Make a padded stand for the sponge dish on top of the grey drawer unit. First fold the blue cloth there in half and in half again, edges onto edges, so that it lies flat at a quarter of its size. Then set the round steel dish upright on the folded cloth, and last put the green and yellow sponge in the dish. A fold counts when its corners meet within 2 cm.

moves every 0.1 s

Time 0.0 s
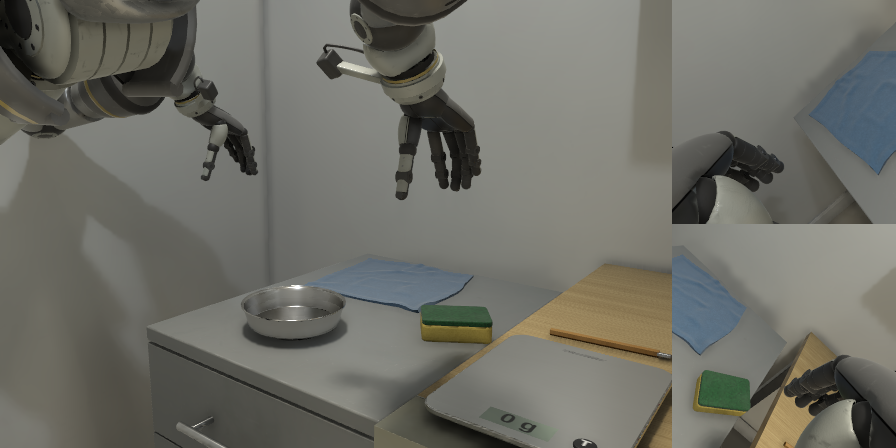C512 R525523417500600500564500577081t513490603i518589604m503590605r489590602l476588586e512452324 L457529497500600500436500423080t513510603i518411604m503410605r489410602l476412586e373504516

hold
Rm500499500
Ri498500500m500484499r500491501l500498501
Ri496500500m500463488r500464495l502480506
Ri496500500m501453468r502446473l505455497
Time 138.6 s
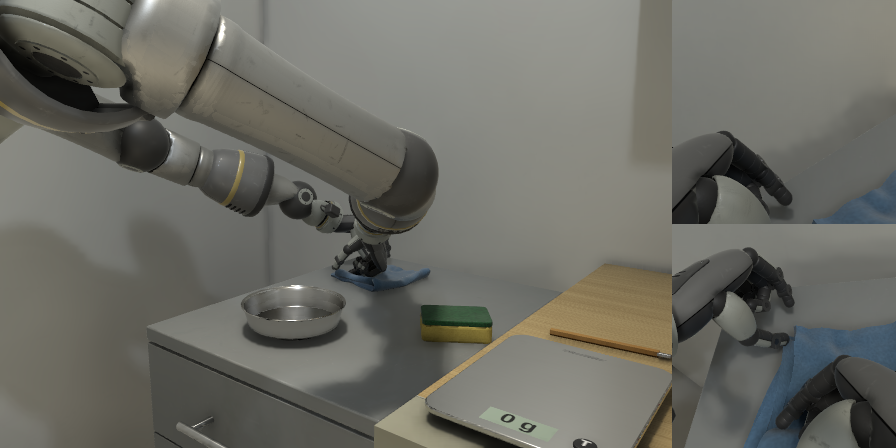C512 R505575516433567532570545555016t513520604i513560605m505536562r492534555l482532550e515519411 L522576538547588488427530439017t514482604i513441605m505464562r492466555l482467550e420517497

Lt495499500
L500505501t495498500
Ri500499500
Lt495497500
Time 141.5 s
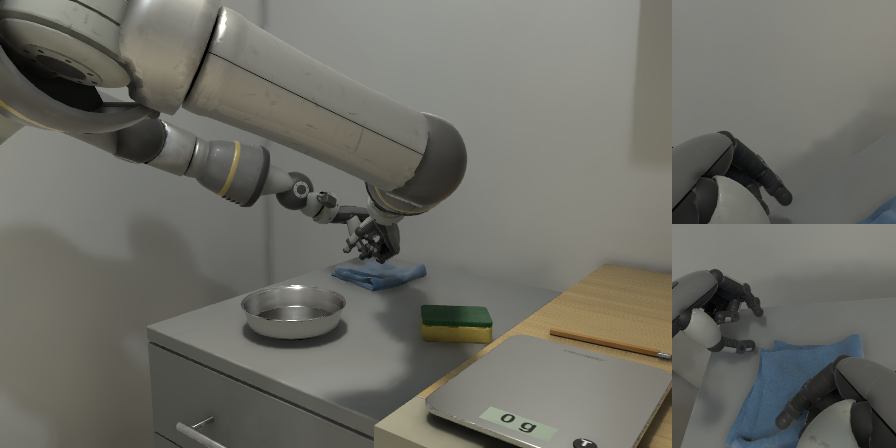C512 R511566510433567532571545555015t513520604i513559605m505536562r492534555l482532550e521514404 L520571541547588488427531439017t511482605i513441605m505464562r492466555l482467550e417514501

R515496494 L489489501
R508499496 L492494499
hold
hold
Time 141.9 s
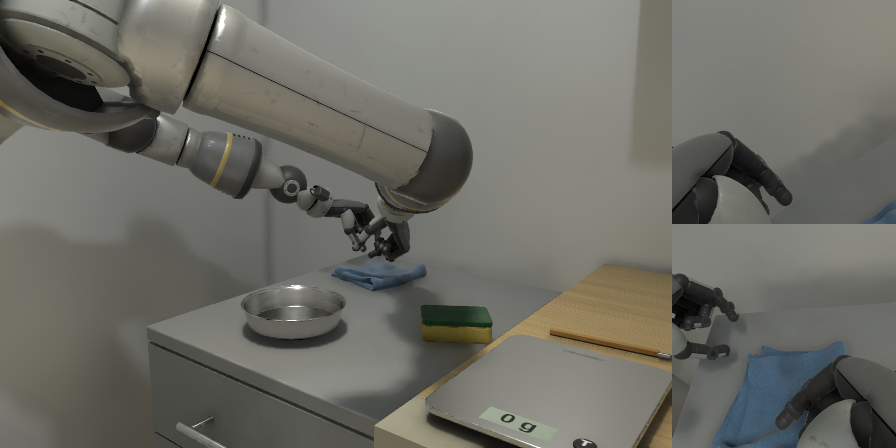C512 R514565508433567532570545555015t513520604i513559605m505536562r492534555l482532550e522514403 L518569541547588488427531439015t512481605i513441605m505464562r492466555l482467550e413510505

hold
hold
R500500500
R503501502499499500500 L503500499501500501500
R508503505496498499500 L509501497502499504500
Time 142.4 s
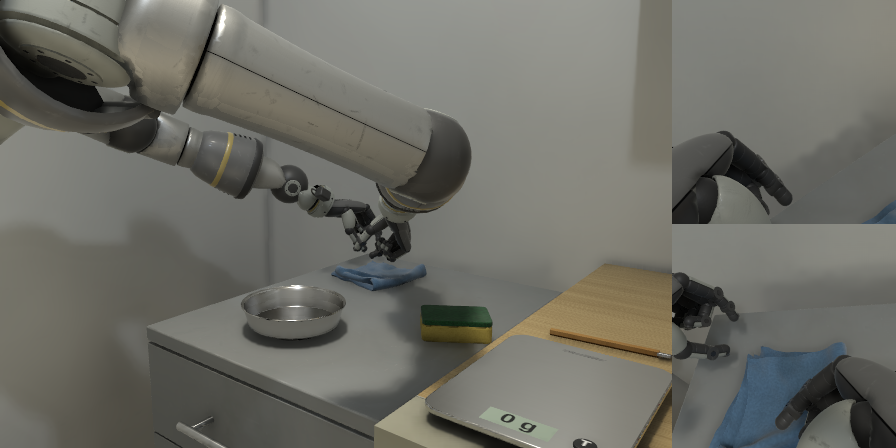C512 R514565509432567531570545555015t513520604i513559605m505536562r492534555l482532550e522514403 L518569541546588489427531439015t512481605i513441605m505464562r492466555l482467550e413510505

R514506509493496497500 L514502495502498506500
R520508512490494496500 L515504495503498506500
R520507513489494496500 L515504496503498506500
R517506511490495496500 L514503496503498506500
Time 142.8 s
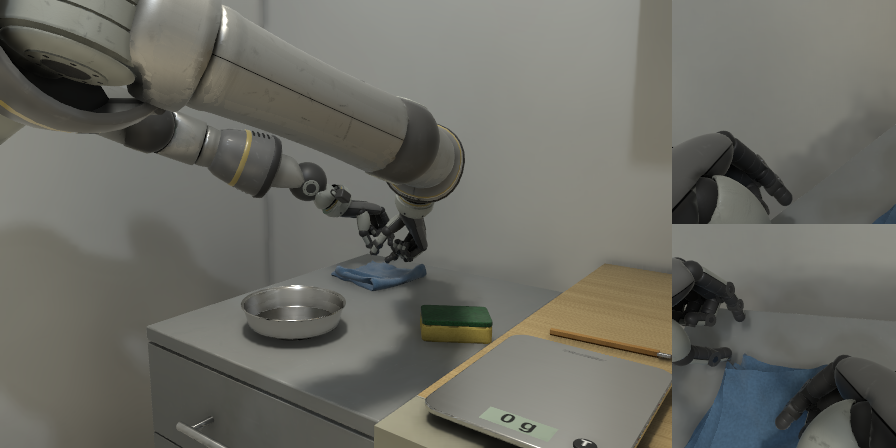C512 R523568513434574515568550554015t513520604i513559605m505536562r492534555l482532550e516510416 L525570539538592494426526438015t512481605i513441605m505464562r492466555l482467550e422509500

R513505508492496496500 L512503496503499505500
R508504505495497497500 L508505497502499504500
R504506503 L505507498
R503507501 L502508499
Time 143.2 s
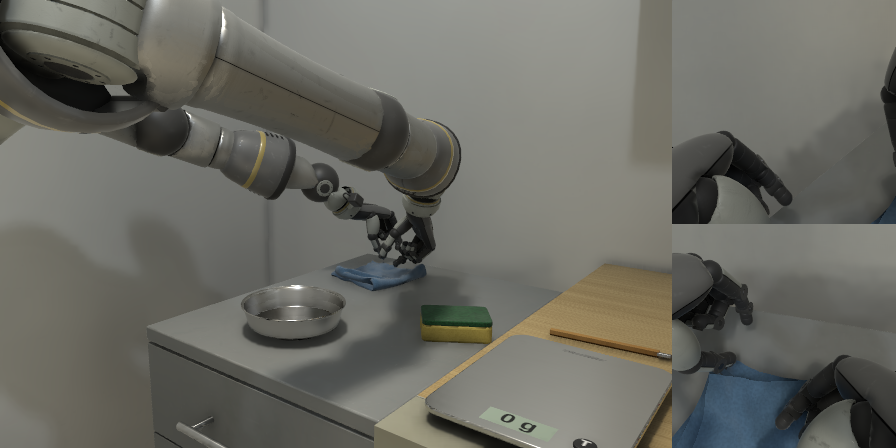C512 R526570515436576508568551553015t513520604i513559605m505536562r492534555l482532550e509508427 L528572538533594497426524438015t512481605i513441605m505464562r492466555l482467550e429510493

R502508501 L501508500
R501509501 L500508501
R500509500499500500500 L500509500
R500509500 L500509500
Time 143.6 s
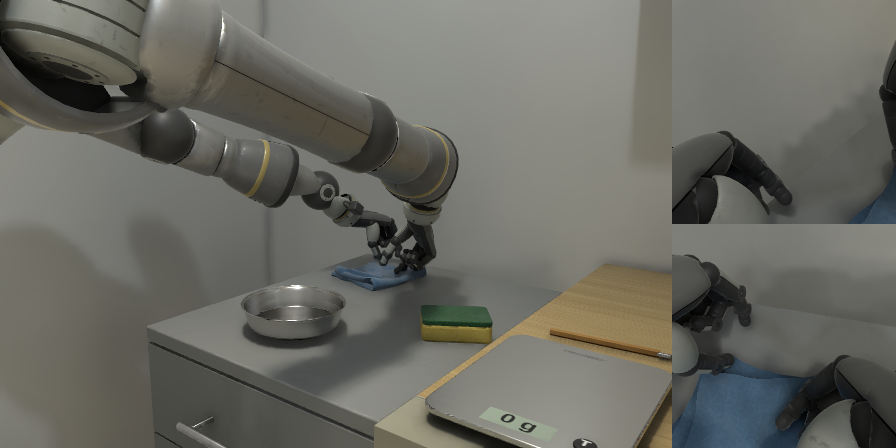C512 R526574515436577508568551553015t513520604i513559605m505536562r492534555l482532550e506509430 L528576538533594497426524438015t512481605i513441605m505464562r492466555l482467550e432513489

R500507500500500500500 L500507499
hold
L499504500
R502502499
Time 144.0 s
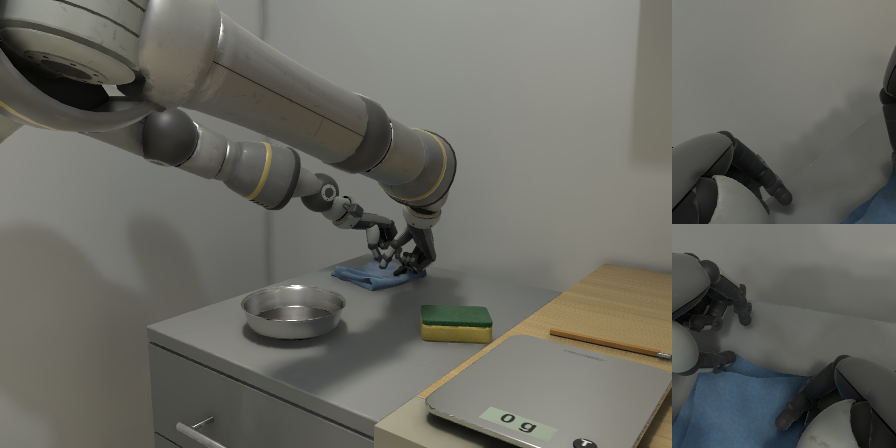C512 R526575515436577508568551553015t513520604i513558605m505536562r492534555l482532550e504509431 L528576538534594497426524438013t513479604i513441605m505464562r492466555l482467550e434513486

hold
R503501498
R503501498 Lt499503501
R503501498
